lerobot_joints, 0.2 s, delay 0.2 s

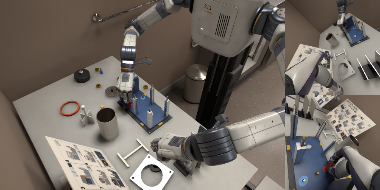R joints 27 47 -42 114 47 -59 11, 503 -162 949, 3 4 -100, 80 60 5, 7, tips 14 34 124, 23 56 125, 6 57 125, -10 43 56, -22 42 51. L joints 78 40 -72 63 110 -76 -62, 646 227 1085, 0 0 -100, -17 99 0, 96, tips 15 12 123, 23 -106 124, 6 -106 125, -10 -41 66, -21 -39 60. Torso joints 809. Base. Camera 907 404 1678, -46 -53 -71, -73 68 -3
{"right_j1.pos": 27.1, "right_j2.pos": 47.3, "right_j3.pos": -42.4, "right_j4.pos": 114.2, "right_j5.pos": 46.7, "right_j6.pos": -59.3, "right_j7.pos": 11.4, "right_grip.pos": 7, "right_thumb_x.pos": 14.4, "right_thumb_y.pos": 34.4, "right_thumb_z.pos": 123.9, "right_index_x.pos": 23.3, "right_index_y.pos": 55.6, "right_index_z.pos": 125.4, "right_middle_x.pos": 5.5, "right_middle_y.pos": 56.9, "right_middle_z.pos": 125.0, "right_ring_x.pos": -10.5, "right_ring_y.pos": 43.0, "right_ring_z.pos": 56.1, "right_little_x.pos": -22.0, "right_little_y.pos": 41.7, "right_little_z.pos": 50.9, "left_j1.pos": 78.0, "left_j2.pos": 40.1, "left_j3.pos": -72.3, "left_j4.pos": 63.1, "left_j5.pos": 109.7, "left_j6.pos": -75.7, "left_j7.pos": -62.0, "left_grip.pos": 100, "left_thumb_x.pos": 15.1, "left_thumb_y.pos": 12.3, "left_thumb_z.pos": 123.0, "left_index_x.pos": 23.2, "left_index_y.pos": -105.6, "left_index_z.pos": 124.3, "left_middle_x.pos": 6.0, "left_middle_y.pos": -106.2, "left_middle_z.pos": 125.3, "left_ring_x.pos": -9.7, "left_ring_y.pos": -40.5, "left_ring_z.pos": 66.3, "left_little_x.pos": -21.5, "left_little_y.pos": -38.8, "left_little_z.pos": 59.8, "t1.pos": 809.0, "forward.pos": 0.0, "left.pos": 0.0, "turn_left.pos": 0.0}

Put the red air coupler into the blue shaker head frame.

{"right_j1.pos": 26.1, "right_j2.pos": 47.2, "right_j3.pos": -42.9, "right_j4.pos": 113.4, "right_j5.pos": 45.5, "right_j6.pos": -57.9, "right_j7.pos": 10.9, "right_grip.pos": 0, "right_thumb_x.pos": 15.0, "right_thumb_y.pos": 50.4, "right_thumb_z.pos": 118.2, "right_index_x.pos": 22.2, "right_index_y.pos": 46.8, "right_index_z.pos": 122.7, "right_middle_x.pos": 5.3, "right_middle_y.pos": 49.4, "right_middle_z.pos": 121.6, "right_ring_x.pos": -10.7, "right_ring_y.pos": 43.3, "right_ring_z.pos": 56.0, "right_little_x.pos": -21.3, "right_little_y.pos": 41.0, "right_little_z.pos": 51.6, "left_j1.pos": 78.0, "left_j2.pos": 40.1, "left_j3.pos": -72.3, "left_j4.pos": 63.1, "left_j5.pos": 109.7, "left_j6.pos": -75.7, "left_j7.pos": -62.0, "left_grip.pos": 100, "left_thumb_x.pos": 15.1, "left_thumb_y.pos": 12.0, "left_thumb_z.pos": 123.1, "left_index_x.pos": 22.6, "left_index_y.pos": -105.7, "left_index_z.pos": 124.2, "left_middle_x.pos": 5.5, "left_middle_y.pos": -106.2, "left_middle_z.pos": 125.3, "left_ring_x.pos": -9.7, "left_ring_y.pos": -40.7, "left_ring_z.pos": 66.3, "left_little_x.pos": -21.4, "left_little_y.pos": -38.8, "left_little_z.pos": 59.7, "t1.pos": 809.0, "forward.pos": 0.0, "left.pos": 0.0, "turn_left.pos": 0.0}
